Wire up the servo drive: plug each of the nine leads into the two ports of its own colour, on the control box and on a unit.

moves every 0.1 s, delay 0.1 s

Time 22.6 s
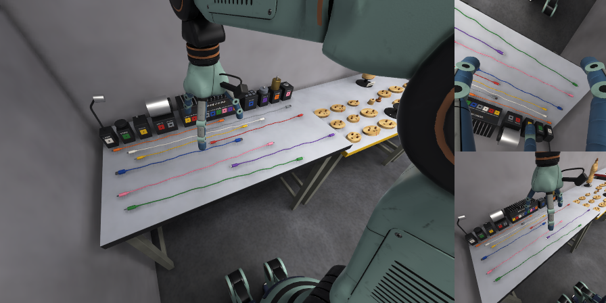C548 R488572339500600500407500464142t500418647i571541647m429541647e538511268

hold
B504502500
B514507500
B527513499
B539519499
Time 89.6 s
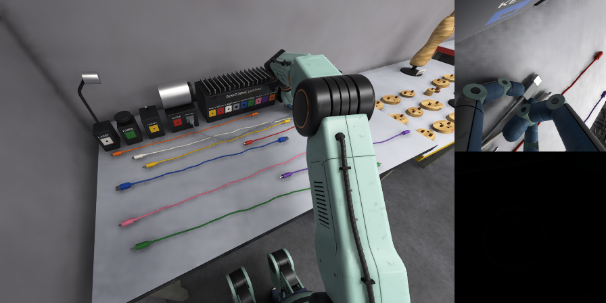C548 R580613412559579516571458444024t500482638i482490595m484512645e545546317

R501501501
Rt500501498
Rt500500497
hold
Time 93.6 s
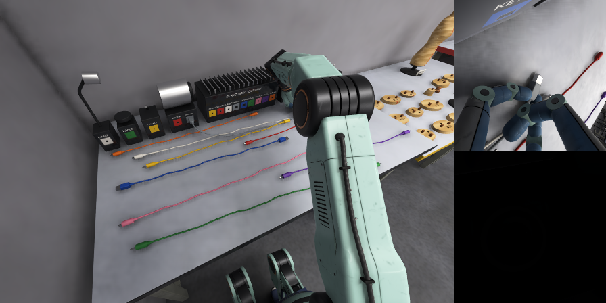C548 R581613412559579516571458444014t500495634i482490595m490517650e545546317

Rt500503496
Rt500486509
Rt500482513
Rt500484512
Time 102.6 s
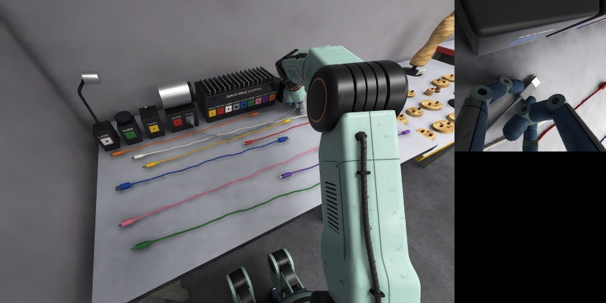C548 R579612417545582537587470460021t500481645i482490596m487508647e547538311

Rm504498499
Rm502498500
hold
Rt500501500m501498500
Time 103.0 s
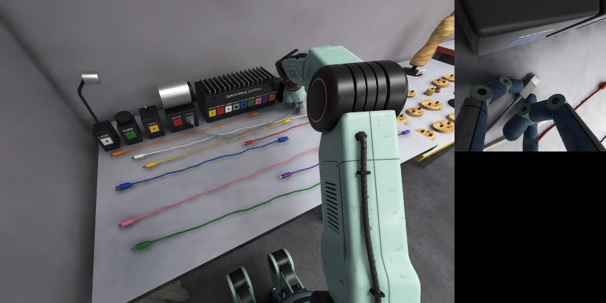C548 R579612417545582537587470460020t500480645i482490596m489507647e547538311

hold
Rm501498499
hold
hold
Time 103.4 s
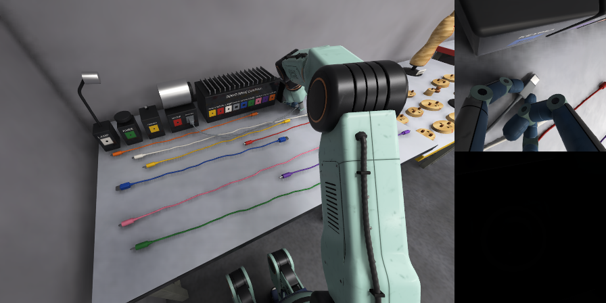C548 R579612417545582537587470460020t500480645i482490596m489507647e547538311

R501497500
R501493499
R500488497500499499500
R499484495500497500500
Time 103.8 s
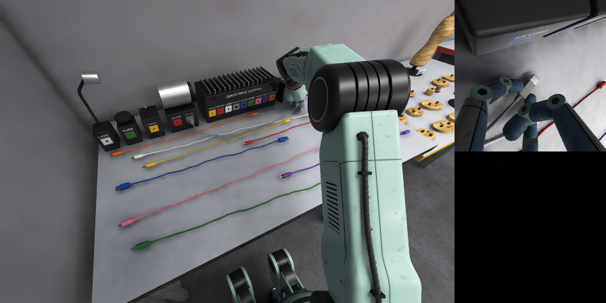C548 R579610417545582537587470460020t500480645i482490596m489507647e547538310

R495484492500493501500
R493487490501488501500
R489488488501485502500
R486490487501485502500
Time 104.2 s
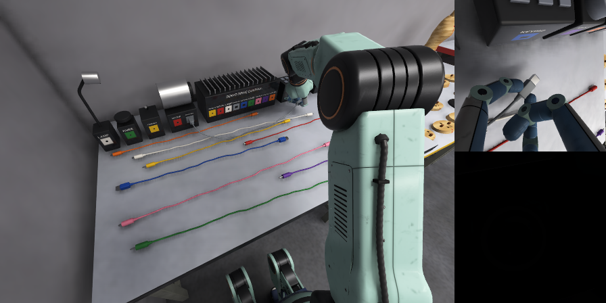C548 R576603413539582543592471472020t500480645i482490596m489507647e547531304

R483493487501485502500
R481496487501485502500
R480499488500485502500
R479501489500485502500
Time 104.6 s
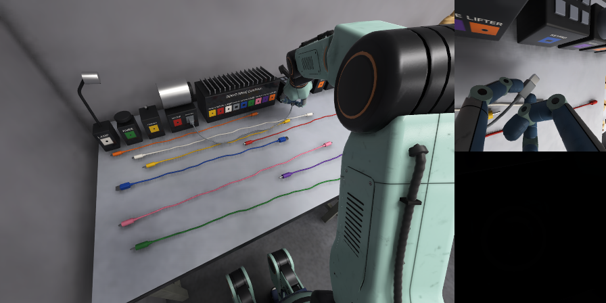C548 R568601408526582552596474493020t500480645i482490596m489507647e546524294

R478501489500485502500
R476499488499486502500
R474499487499485502500
R474500488500485502500
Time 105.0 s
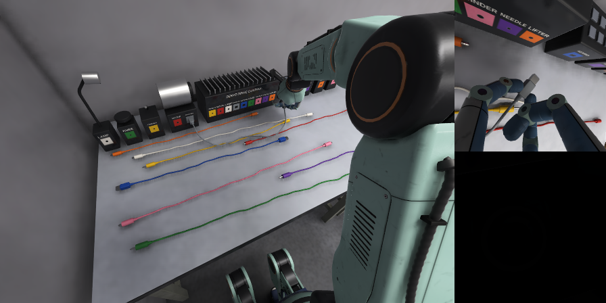C548 R557601403512582556596476515020t500480645i482490596m489507647e545520287

R474500488500485502500
R473501487500485502500
R472501487500485502500
R472501487499485502500
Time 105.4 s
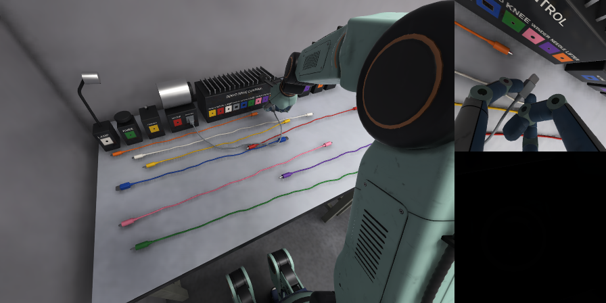C548 R545601398497582557591478536020t500480645i482490596m489507647e544517282

R471500488499485501500
R471500490500485501500
R472501492500487502500
R472502494499489502500
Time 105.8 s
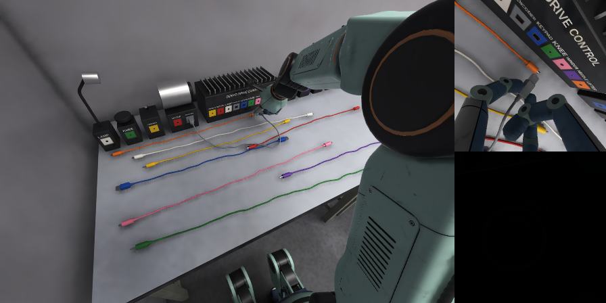C548 R532601393483582555581480555020t500480645i482490596m489507647e543515279

R470502497499489501500
R470501501499489501500
R476501505500492501500
R483502508500496501500
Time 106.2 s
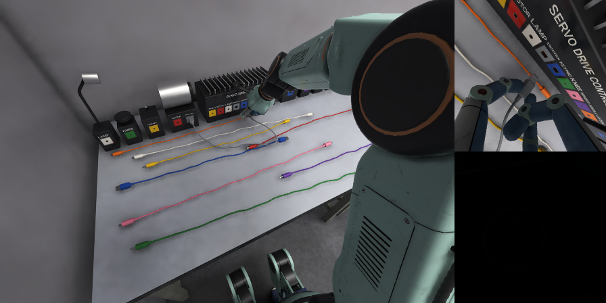C548 R519602392474582550571481568020t500480645i482490596m489507647e542516280

R490502507
R494501505
R497500503
hold
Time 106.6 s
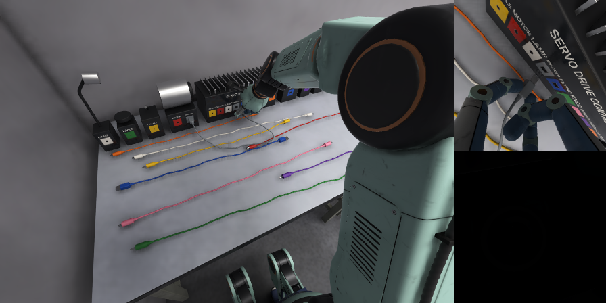C548 R515603395472582550570482569020t500480645i482490596m489507647e541518283

R500500500500499500500
hold
hold
R500500500501501500500
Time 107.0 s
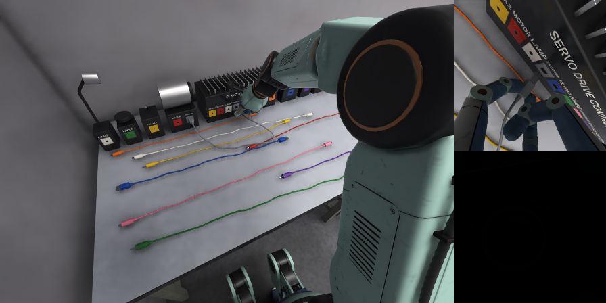C548 R515603395472582549569482570020t500480645i482490596m489507647e541518284

R499500501
R498500502501502499500
R498500503502503499500
R498500503503504498500
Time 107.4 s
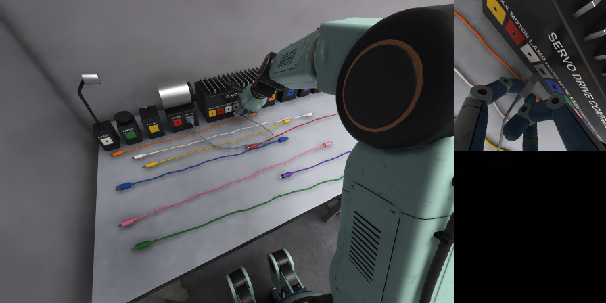C548 R514603396473582551571480568020t500480645i482490596m489507647e541518284

R498499503503504498500
R497499503503503499500
R498500503502502499500
R499500503501502499500
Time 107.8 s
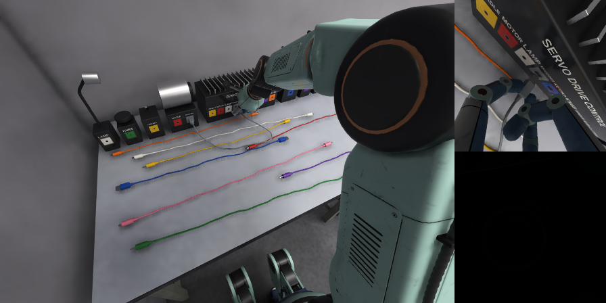C548 R514602397478580556574476563020t500480645i482490596m489507647e540518283

R499500502501501499500
hold
hold
hold
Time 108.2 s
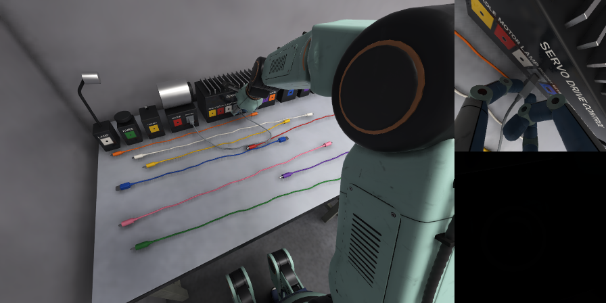C548 R513602398479579557574474562020t500480645i482490596m489507647e540518283

R500501501
hold
R500500501
R499499502
